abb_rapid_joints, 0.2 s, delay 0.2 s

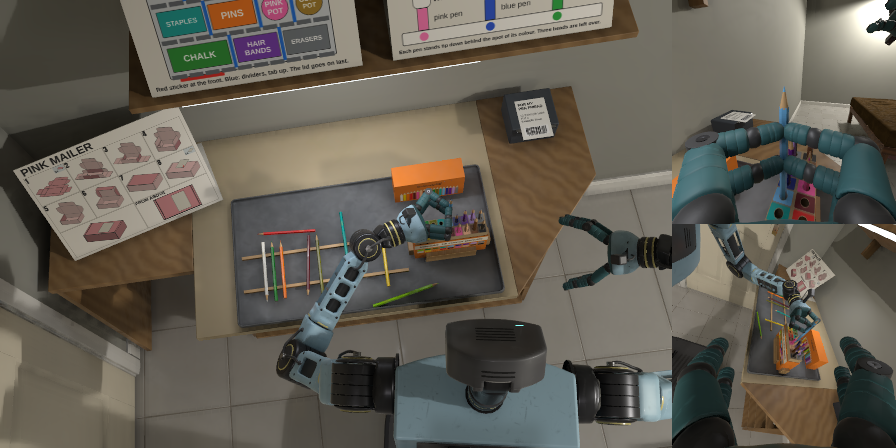R joints 10 61 21 129 -54 80 -156, 356 -181 318, 15 88 -45, 87 10 49, 112, tips 19 -66 131, 19 66 131, -19 66 131, -19 -66 131. L joints 13 34 -20 114 -80 38 -146, 505 44 192, 44 -90 -1, -90 -44 0, 0, tips 19 7 108, 19 -7 109, -19 -7 109, -19 7 109. Torso joints 605. Base. Camera -169 115 1729, 38 12 -92, 6 -99 -10
T_ROB_R: MoveAbsJ [9.6,61.5,21.3,129.4,-54.2,80.2,-156.1], vmax, fine, tool0;
T_ROB_R: g_MoveTo 111.7;
T_ROB_R: Set_thumb [18.6,-65.8,130.7];
T_ROB_R: Set_index [18.6,66.2,130.6];
T_ROB_R: Set_middle [-18.6,66.1,131.0];
T_ROB_R: Set_ring [-18.6,-65.9,131.2];
T_ROB_L: MoveAbsJ [12.6,33.9,-20.4,113.8,-80.0,37.9,-146.0], vmax, fine, tool0;
T_ROB_L: g_MoveTo 0.0;
T_ROB_L: Set_thumb [18.6,6.8,108.5];
T_ROB_L: Set_index [18.6,-7.2,108.5];
T_ROB_L: Set_middle [-18.6,-7.3,108.5];
T_ROB_L: Set_ring [-18.6,6.9,108.6];
Set_torso [604.9];
Set_base [0.0,0.0,0.0];

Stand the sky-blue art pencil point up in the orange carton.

T_ROB_R: Set_index [18.6,66.1,130.7];
T_ROB_R: Set_middle [-18.6,66.4,130.8];
T_ROB_R: Set_ring [-18.6,-66.3,130.6];
T_ROB_L: MoveAbsJ [9.9,32.1,-20.4,111.5,-78.2,38.3,-151.9], vmax, fine, tool0;
T_ROB_L: Set_thumb [18.6,1.0,104.1];
T_ROB_L: Set_index [18.6,1.9,101.1];
T_ROB_L: Set_middle [-18.6,0.2,102.7];
T_ROB_L: Set_ring [-18.6,-0.6,102.8];
Set_base [0.0,-0.1,0.0];
